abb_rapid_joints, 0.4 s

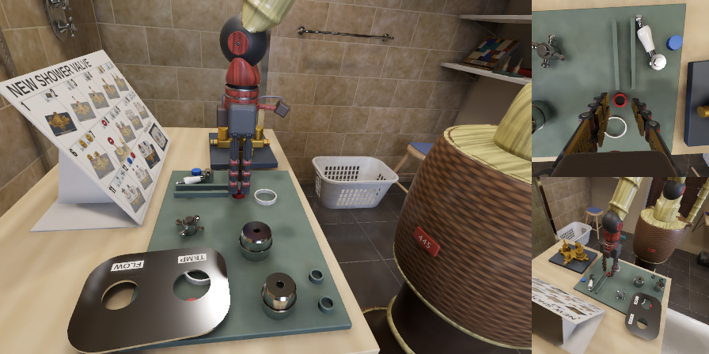R joints 21 23 38 87 0 31 -17, 553 -201 56, 0 0 -100, -8 -100 0, 40. Torso joints 258. Camera 631 310 372, -23 -83 -51, -97 22 8
MoveAbsJ [21.2,22.9,38.1,87.4,0.3,31.1,-16.6], vmax, fine, tool0;
g_MoveTo 40.0;
Set_torso [257.6];

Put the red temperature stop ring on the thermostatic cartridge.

MoveAbsJ [21.0,24.1,38.4,86.7,0.0,30.7,-15.8], vmax, fine, tool0;
